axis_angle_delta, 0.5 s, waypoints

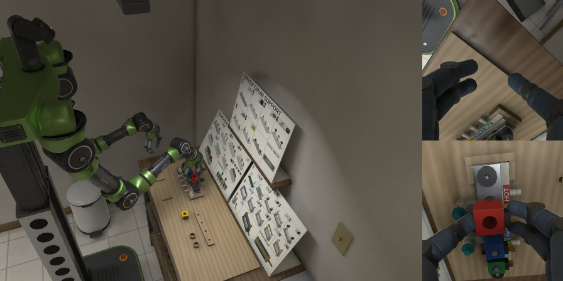R 580 9 116, -2 0 -100, -100 1 2, 31, tips 0 -24 144, 12 24 146, -12 23 146. L 446 279 126, -1 0 -100, 83 56 -1, 33, tips 0 25 145, 12 -24 147, -12 -24 147. Base. Camera 172 -1090 1353, 31 70 -65, 92 -38 4

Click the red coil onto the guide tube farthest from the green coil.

right position: 0.0 0.1 -1.0; rotation: -0.47 0.62 0.62 2.1; gripper: 1.6; thumb: 0.0 1.7 -0.5; index: 0.0 -1.5 -0.4; middle: 0.0 -1.7 -0.5
left position: 0.0 0.0 0.0; gripper: 3.3; thumb: 0.0 0.0 0.0; index: 0.0 0.0 0.0; middle: 0.0 0.0 0.0
base: 0.0 0.0 0.0
